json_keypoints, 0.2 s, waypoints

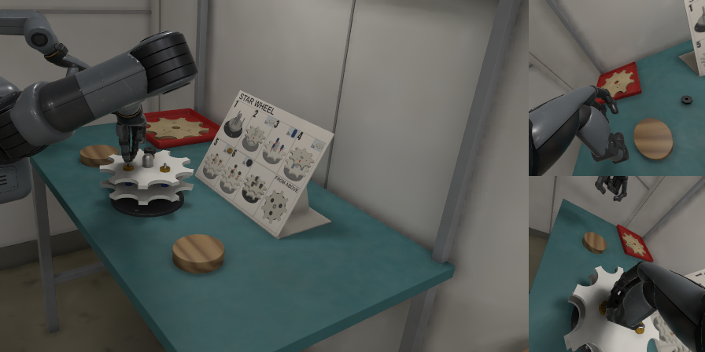R 417 -8 1010, -1 -1 -100, 67 74 -1, 24, tips 17 26 123, 25 66 125, 6 66 124, -14 43 56. L 465 341 1068, 4 -13 -99, -97 -25 -1, 21, tips 17 -21 107, 26 -72 109, 6 -44 75, -13 -41 66. Base. Camera -216 -1130 1539, 65 64 -41, 72 -68 9
{"right": {"points": [418.4, -6.4, 1129.9, 402.5, -24.2, 1010.2, 432.1, 8.7, 1009.6], "thumb": [17.0, 25.7, 123.4], "index": [25.3, 66.5, 124.9], "middle": [5.6, 66.4, 124.2], "ring": [-13.5, 42.6, 56.3]}, "left": {"points": [459.9, 356.6, 1186.8, 445.4, 335.4, 1067.8, 484.8, 345.8, 1068.1], "thumb": [17.1, -20.7, 107.2], "index": [26.3, -72.5, 108.7], "middle": [5.6, -43.6, 74.5], "ring": [-13.2, -40.6, 66.2]}, "base": [0.0, 0.0, 0.000]}

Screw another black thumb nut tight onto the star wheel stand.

{"right": {"points": [417.9, -6.5, 1123.2, 406.9, -18.7, 1003.4, 426.8, 3.3, 1003.0], "thumb": [19.0, 51.7, 115.4], "index": [24.4, 52.3, 120.8], "middle": [5.6, 54.8, 119.5], "ring": [-13.4, 42.2, 56.6]}, "left": {"points": [459.7, 356.7, 1186.8, 445.1, 335.4, 1067.8, 484.7, 345.9, 1068.2], "thumb": [17.1, -20.0, 107.4], "index": [26.5, -73.0, 108.7], "middle": [5.6, -44.1, 74.2], "ring": [-13.4, -40.7, 65.6]}}
